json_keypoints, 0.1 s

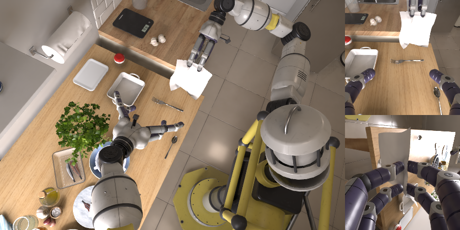R 496 -499 173, 7 78 -62, 6 62 79, 0, tips 29 -7 235, 29 17 236, -29 14 236, -29 -11 235. L 613 -117 234, -8 -88 -46, -100 9 1, 202, tips 29 159 208, 29 -164 206, -29 -80 235, -29 80 235. Camera 462 322 1295, 4 -40 -91, -93 -35 11
{"right": {"points": [487.7, -592.5, 247.0, 495.8, -504.8, 164.9, 497.1, -492.5, 180.6], "thumb": [28.9, -7.0, 235.0], "index": [29.5, 16.7, 236.4], "middle": [-29.5, 13.6, 236.5], "ring": [-29.5, -10.9, 234.6]}, "left": {"points": [623.5, -10.7, 289.9, 503.1, -106.5, 235.1, 723.8, -126.7, 233.5], "thumb": [29.5, 158.7, 208.0], "index": [29.5, -164.2, 206.0], "middle": [-29.5, -80.2, 234.9], "ring": [-29.5, 80.4, 234.6]}}

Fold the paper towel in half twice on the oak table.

{"right": {"points": [487.2, -590.7, 252.6, 495.5, -504.1, 169.3, 496.7, -491.6, 184.8], "thumb": [29.5, 9.0, 228.0], "index": [29.5, -9.2, 224.7], "middle": [-29.5, -11.3, 224.9], "ring": [-29.5, 11.3, 225.0]}, "left": {"points": [623.5, -10.7, 289.9, 503.0, -106.5, 235.1, 723.8, -126.8, 233.5], "index": [29.5, -164.8, 205.8], "ring": [-29.5, 80.9, 234.8]}}
